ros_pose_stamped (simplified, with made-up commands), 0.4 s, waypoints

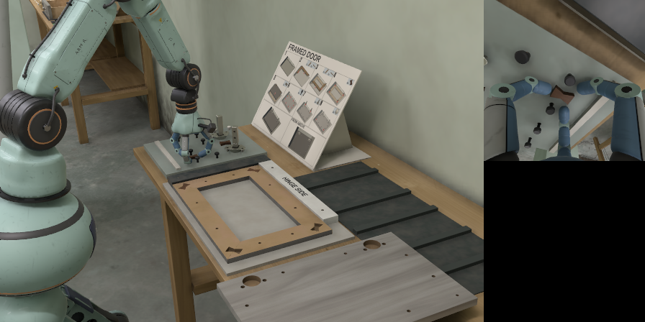R 386 180 0, 0 0 -100, -100 3 0, 43, tips 0 -30 133, 26 14 133, -26 14 133. Base. Camera -71 -1340 699, 34 84 -41, 92 -40 -5
pose: {position: {x: 0.3855, y: 0.1798, z: 0.0002}, orientation: {x: 0.696, y: -0.718, z: -0.001, w: 0.001}}
gripper: {position: 0.0432}
thumb: {thumb_x: 0.0000, thumb_y: -0.0298, thumb_z: 0.1328}
index: {index_x: 0.0255, index_y: 0.0143, index_z: 0.1329}
middle: {middle_x: -0.0258, middle_y: 0.0145, middle_z: 0.1329}
base: {forward: 0.0000, left: 0.0000, turn_left: 0.000}

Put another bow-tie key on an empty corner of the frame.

pose: {position: {x: 0.3855, y: 0.1797, z: 0.0001}, orientation: {x: 0.696, y: -0.718, z: -0.001, w: 0.001}}
gripper: {position: 0.0313}
thumb: {thumb_x: 0.0000, thumb_y: -0.0238, thumb_z: 0.1328}
index: {index_x: 0.0205, index_y: 0.0123, index_z: 0.1329}
middle: {middle_x: -0.0209, middle_y: 0.0125, middle_z: 0.1329}
base: {forward: 0.0000, left: -0.0001, turn_left: 0.000}
